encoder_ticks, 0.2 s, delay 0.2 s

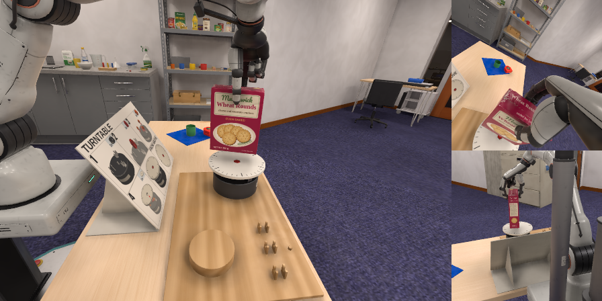R joints 4 28 60 5 102 -111, 684 98 1079, 0 0 -100, 26 96 0, 54, tips 22 28 177, 34 103 178, 9 104 178, -14 61 79, -31 60 72. Torso joints 405. Base. Camera 561 -543 1208, 13 89 -45, 99 -12 5
2088,2366,2736,2104,3205,785,54,22,28,177,34,103,178,9,104,178,-14,61,79,-31,60,72,405,0,0,2048

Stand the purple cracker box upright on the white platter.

2107,2379,2736,2108,3188,782,39,23,51,172,33,92,176,9,93,175,-14,61,79,-30,59,72,405,0,0,2048
